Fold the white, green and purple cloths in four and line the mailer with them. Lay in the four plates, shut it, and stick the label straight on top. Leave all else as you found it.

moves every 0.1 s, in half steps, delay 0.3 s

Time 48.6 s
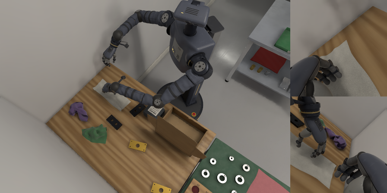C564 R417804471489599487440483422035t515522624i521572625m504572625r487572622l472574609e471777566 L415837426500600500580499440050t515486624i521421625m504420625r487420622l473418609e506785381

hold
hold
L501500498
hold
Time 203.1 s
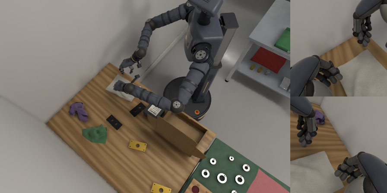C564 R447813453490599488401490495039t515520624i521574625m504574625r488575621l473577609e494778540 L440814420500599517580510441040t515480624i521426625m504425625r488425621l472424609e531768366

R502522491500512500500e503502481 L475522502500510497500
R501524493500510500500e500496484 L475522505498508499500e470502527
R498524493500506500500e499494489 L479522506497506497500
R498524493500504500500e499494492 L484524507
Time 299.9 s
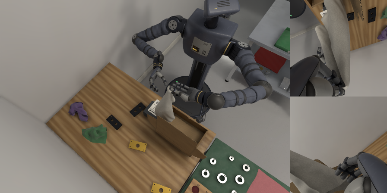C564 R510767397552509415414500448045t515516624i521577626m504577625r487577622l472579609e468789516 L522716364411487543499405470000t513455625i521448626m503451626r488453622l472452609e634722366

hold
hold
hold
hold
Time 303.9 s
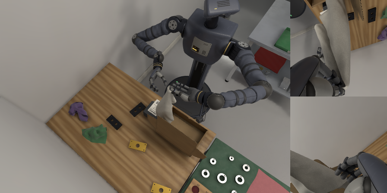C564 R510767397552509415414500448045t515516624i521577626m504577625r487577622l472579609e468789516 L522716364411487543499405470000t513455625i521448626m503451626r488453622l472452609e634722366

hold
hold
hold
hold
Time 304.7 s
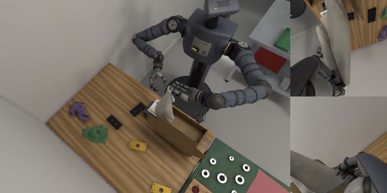C564 R510767397552509415414500448045t515516624i521577626m504577625r487577622l472579609e468789516 L522716364411487543499405470000t513455625i521448626m503451626r488453622l472452609e634722366

hold
hold
hold
R503494497500496500500t500505500i500495500m500496500r500495500l500497500
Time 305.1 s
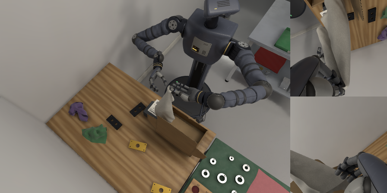C564 R510767397552509415414500448045t515516624i521577626m504577625r487577622l472579609e468789516 L522716364411487543499405470000t513455625i521448626m503451626r488453622l472452609e634722366

R506488492500494500500i500494500m500495500r500494500l500496500
R514480483500490500500t500505500i500494500m500495500r500494500l500496500
R522478474500486500500t500504500m500496500l500496500
R527482468500486500500i500497500m500499500
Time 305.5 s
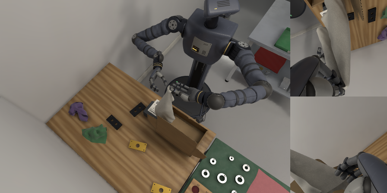C564 R511765397554509416416500446038t515520624i521573626m504574625r487573622l472576609e467788515 L522716364411487543499405470000t513455625i521448626m503451626r488453622l472452609e634722366

R528490466500488500500t501511498i500493498m500497499
R528494466500490500500t500502500i500498500m500499500e501498456
R526498469500492500500t499499500i500502500e502498457
R519500477
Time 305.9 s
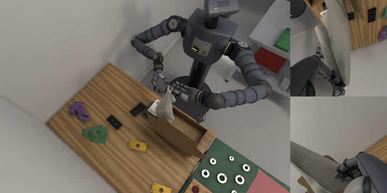C564 R517762390561508422421500438028t516526624i521567625m504570625r487570622l472573609e466787506 L522716364411487543499405470000t513455625i521448626m503451626r488453622l472452609e634722366

R512500486500498500500
R505500494
hold
hold
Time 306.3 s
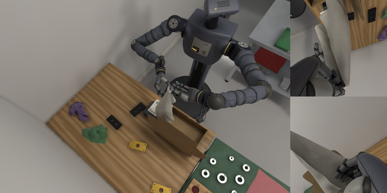C564 R521762385565508424424500435029t515525624i521569625m504570625r487570622l472572609e467788499 L522716363411487543499405470000t513455625i521448626m503451626r488453622l472452609e634722366

hold
hold
hold
hold
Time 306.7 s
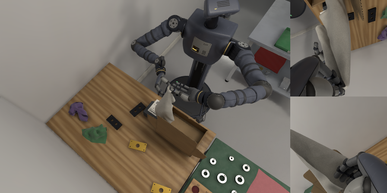C564 R521762385565508424424500435030t515525624i521569625m504570625r487570622l472572609e467788499 L522716364411487543499405470000t513455625i521448626m503451626r488453622l472452609e634722366

hold
hold
hold
hold
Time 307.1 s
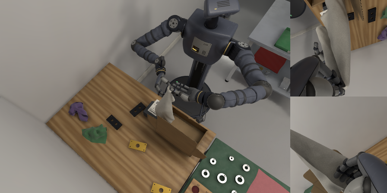C564 R521762385565508424424500435030t515525624i521569625m504570625r487570622l472572609e467788499 L522716364411487543499405470000t513455625i521448626m503451626r488453622l472452609e634722366

hold
hold
hold
R501500498
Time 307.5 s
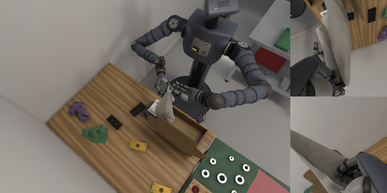C564 R521762385565508424424500435030t515525624i521569625m504570625r487570622l472572609e467788499 L522716364411487543499405470000t513455625i521448626m503451626r488453622l472452609e634722366

R501500496
R502500494
R504500495
hold
R500500500
hold
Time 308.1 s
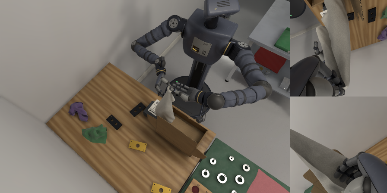C564 R522762384565508424424500435030t515525624i521569625m504570625r487570622l472572609e468788497 L522716364411487543499405470000t513455625i521448626m503451626r488453622l472452609e634722366

hold
Rt500501500i500498500m500497500r500497500l500498500
Rt500504500i500495500m500495500r500494500l500495500
Rm500495500r500494500l500495500
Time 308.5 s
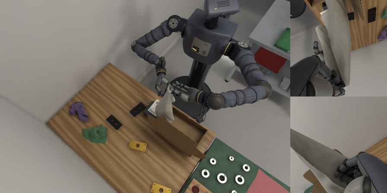C564 R521762384565508424424500435030t515525624i521569625m504570625r487570622l472572609e468788497 L522716364411487543499405470000t513455625i521448626m503451626r488453622l472452609e634722366

Ri500495500m500495500r500494500l500495500
Rt500503500i500495500m500495500r500494500l500495500
R500500500i500495500m500495500r500494500l500494500
Rt500503500i500495500m500495500r500494500l500494500
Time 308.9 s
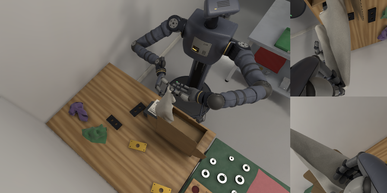C564 R521762384565508424424500435021t515528624i521564625m504564625r487563622l472567609e468788497 L522716364411487543499405470000t513455625i521448626m503451626r488453622l472452609e634722366

Rt500503500i500495500m500495500r500494500l500494500
Rt500504500i500495500m500495500r500494499l500494500
Ri500495500m500495500r500495499l501494500
Rt500504501i500494500m500495500
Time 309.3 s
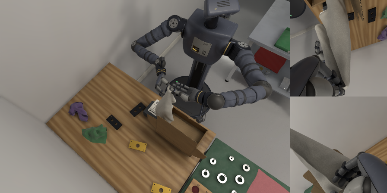C564 R521762384565508424424500435011t515531624i521558626m504557626r487556622l472559609e468788497 L522716364411487543499405470000t513455625i521448626m503451626r488453622l472452609e634722366

Rt500504501r500499500
Rt500505500i500493498m500494499r500496500l500495500
Rt500507500m500495500
Rt500507500
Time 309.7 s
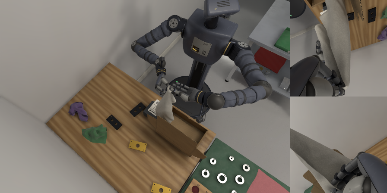C564 R521762384565508424424500435001t515536625i521551626m504551626r487551621l473554610e468788497 L522716364411487543499405470000t513455625i521448626m503451626r488453622l472452609e634722366

Rt500509499i499497499
Rt501512496i499495498m500497498
Rt502521492i498489496m500494497
Rt503530486i498484493m501491495
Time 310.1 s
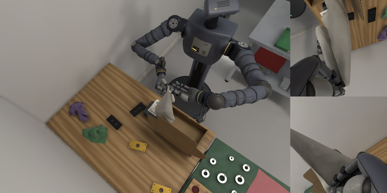C564 R521762384565508424424500435000t515538626i522550626m504548627r487547621l472549610e468788497 L522716364411487543499405470000t513455625i521448626m503451626r488453622l472452609e634722366

hold
hold
hold
hold
hold
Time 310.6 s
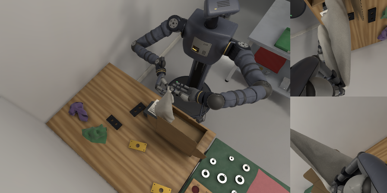C564 R521762384565508424424500435000t513542625i518550625m505547626r487547621l473549610e468788497 L522716364411487543499405470000t513455625i521448626m503451626r488453622l472452609e634722366

hold
hold
hold
hold
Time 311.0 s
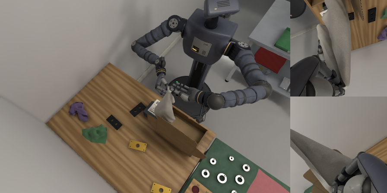C564 R521762384565508424424500435000t513542625i518550625m505547626r487547621l473549610e468788497 L522716364411487543499405470000t513455625i521448626m503451626r488453622l472452609e634722366

R500498500 L503500500497498500500
R499496502500500503500 L503500500492498501500
R496494502499500507500 L506502500483496501500
R493492502499500510500 L507504498476494503500
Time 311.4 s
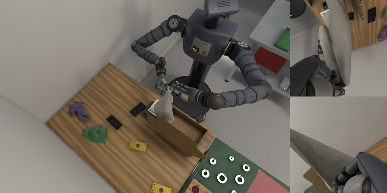C564 R521762384565508424424500435000t513542625i518550625m505547626r487547621l473549610e468788497 L522716364411487543499405470000t513455625i521448626m503451626r488453622l472452609e635722366

R493490502501500508500 L508504499473494504500
R495488503501500508500 L508504499472494505500
R493488502499500510500 L510504498471494504500
R493490502499502510500 L510506498472494502500
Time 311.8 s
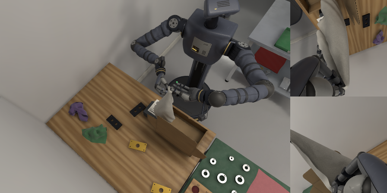C564 R520761384564512424424496435000t513542625i518550625m505547626r487547621l473549610e466786498 L523716363409491541502401484000t513455625i521448626m503451626r488453622l472452609e638721366

R493490502499502510500 L508506499472494502500
R495488503499500510500 L507504498471496504500
R496488502499500510500 L507504498471496504500
R494490500499500510500 L507506498473496504500
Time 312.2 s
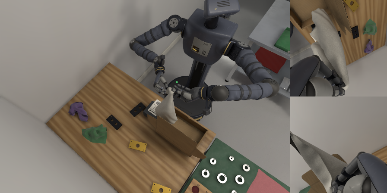C564 R519759384563516424424490436000t513542625i518550625m505547626r487547621l473549610e464783498 L525718363408497539505400505000t513455625i521448626m503451626r488453622l472452609e644720368

R493490502499500510500 L508506499473498504500
R492488504499500510500 L508506499472498502500
R492488504499500510500 L508506499472498502500
R492488501499500510500 L508506499472498502500
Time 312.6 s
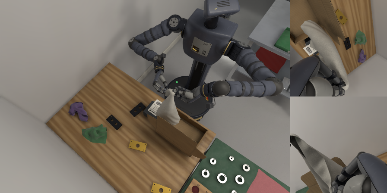C564 R518756385561520424425485436000t513542625i518550625m505548626r487547621l473549610e463779498 L526719362407502536508404526000t513455625i521448626m503450626r488453622l472452609e648719369

R492488501499502510500 L508504499471498504500
R493490502499502510500 L508504499472498502500
R495490503499500510500e492478504 L508506499472498502500
R495488503499500510500 L508504499472500502500
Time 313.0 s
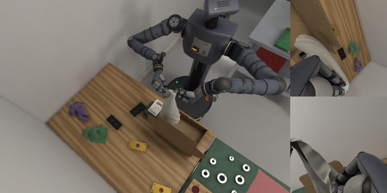C564 R516754385559524423426479436000t513542625i518550625m505548626r487547621l473549610e461776498 L528721362406507534510412546000t513455625i521449626m503450626r488453622l472452609e652718370

R494488500501500508500 L507504498470500501500
R494488500499500510500 L507506498470500501500
R493488502499500510500 L507506498470500501500e515494507
R493490502499500510500 L508506499472500500500
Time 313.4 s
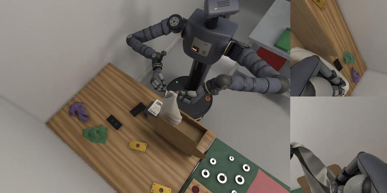C564 R514752386557529423427474437000t513542625i518550625m505548626r487547621l473549610e460772499 L530722361406512532512424564000t513454625i521449626m503450626r488453622l472452609e655718371

R493490502499500510500 L508504499472502500500
R492488504499502510500 L507506498472502500500
R493488502499502510500 L508506496472502500500
R496490502499500510500 L508504499473502501500
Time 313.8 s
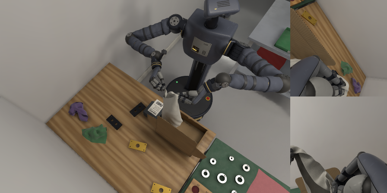C564 R513750386555532423429468437000t513542625i518550625m505548626r487547621l473549610e458769499 L531724361406518529512440579000t512454625i521449626m503450626r488453622l472452609e658717372

R496494502 L504502501482502500500
L502502501
hold
hold
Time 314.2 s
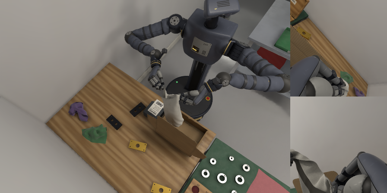C564 R511748386552536422431463437000t513542625i518550625m505548626r487547621l473549610e458767500 L533725360406523526514457589000t512454625i521449626m503450626r488453622l472452609e660718372

hold
R500494500500500506500 L504502498489500501500
R496490502501500508500 L507504498477502499500
R495488503499502510500 L508506499472504500500
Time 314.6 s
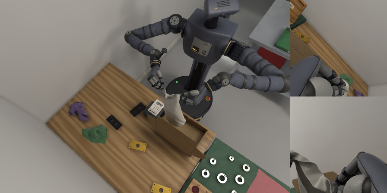C564 R511748386552536422431463437000t513542625i518550625m505548626r487547621l473549610e458767500 L533725360406524526514458590000t512454625i521449626m503450626r488453622l472452609e660718372

R493488502499502510500 L508506499472504500500t506473488e512502505
R493488502499500510500 L507506498472504500500
R493488502499500510500 L508504499472504500500
R493490502501500511500 L508506499472504500500
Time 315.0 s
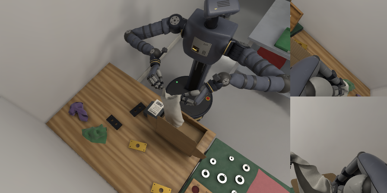C564 R510746387549539422433459438000t513542625i518550625m505548626r487547621l473549610e457764500 L534726360407528523516473595000t512454625i521449626m503449627r488453622l472452609e662719373

R493490502501500511500 L508506499472504500500
R493490502499500510500 L508506496474506499500
R494490500499500510500 L508506496474506499500
R494488500499502510500 L508506499474506499500
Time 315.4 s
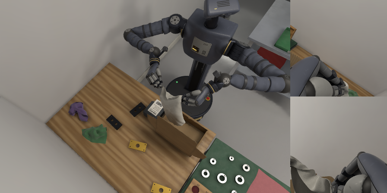C564 R508743387546543422437454438000t513542625i518550625m505548626r487547621l473549610e456761501 L536728359408533520519494598000t512454625i521449626m503449627r488453622l472452609e664722373

R493488502499502510500 L508506499473508498500
R493488502499500510500 L507504498473508498500
R493488502499500510500 L507506498473508498500
R493490502499500510500 L507506501474508497500
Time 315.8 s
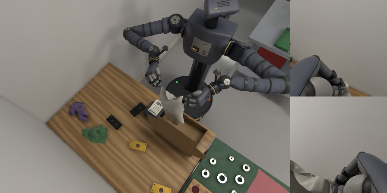C564 R507741387542546422440450438000t513542625i518550625m505548626r487547621l473549610e456758501 L538729359409537517523513596000t512454624i521449626m503449627r488453622l472452609e667725374

R493490502499500510500 L508506499474508497500
R495490503499500510500 L508506499474508497500
R495488503499500510500 L508506499474510497500e510502506
R495488503499500510500 L507506498474510497500
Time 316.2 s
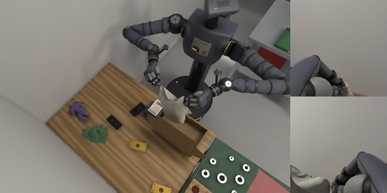C564 R505739388538549421444445438000t513542625i518550625m505548626r487547621l473549610e455756502 L539731358411542515530532590000t512454624i521449626m503449627r488453622l472452609e670727374

R495488503499502510500 L508504496473510495500
R493490502499502510500 L507506498474510494500
R494490500499500510500 L507504498475510495500
R494490500499500510500 L507506498475510495500
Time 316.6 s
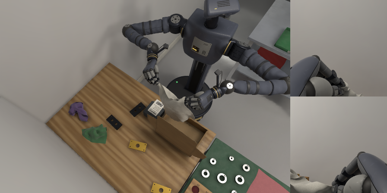C564 R504737388534551421448441439000t513542625i518550625m505548626r487547621l473549610e455754503 L541732357413547512537548580000t511454624i521450626m503449627r488453622l472452609e672728375

R493490502499500510500 L507504498475510495500
R495492503499500507500 L506502500481506497500
R496494502500500506500e499486504 L504500501488504498500
hold
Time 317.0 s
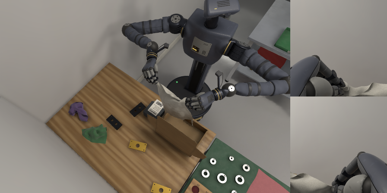C564 R502735388530553421452437439000t513542625i518550625m505548626r487547621l473549610e455752503 L543734357415553509544560567000t511454624i521450626m503448627r488453622l472452609e674728376

hold
hold
hold
hold
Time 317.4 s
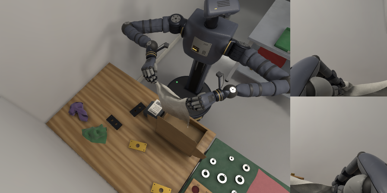C564 R501734389528554421454436439000t513542625i518550625m505548626r487547621l473549610e455750504 L543734357416554507547564561000t511454624i521450626m503448627r488453622l472452609e674728377

hold
hold
hold
hold
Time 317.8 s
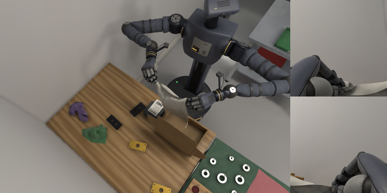C564 R501734389528554421454436439000t513542625i518550625m505548626r487547621l473549610e455750504 L543734357416554507547564561000t511454624i521450626m503448627r488453622l472452609e674728377

hold
hold
hold
hold
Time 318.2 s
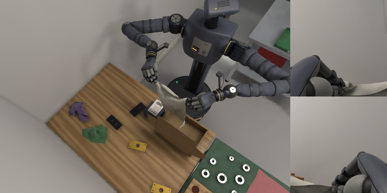C564 R501734389528554421454436439000t513542625i518550625m505548626r487547621l473549610e455750504 L543734357416554507547564561000t511454624i521450626m503448627r488453622l472452609e674728377

hold
hold
hold
hold
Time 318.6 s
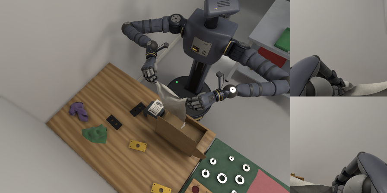C564 R501734389528554421454436439000t513542625i518550625m505548626r487547621l473549610e455750504 L543734357416554507547564561000t511454624i521450626m503448627r488453622l472452609e674728377

hold
R504496498 L499504502503500500500
R507494495 L497510503509500502500
R512488492499502502500 L496518505516498506500
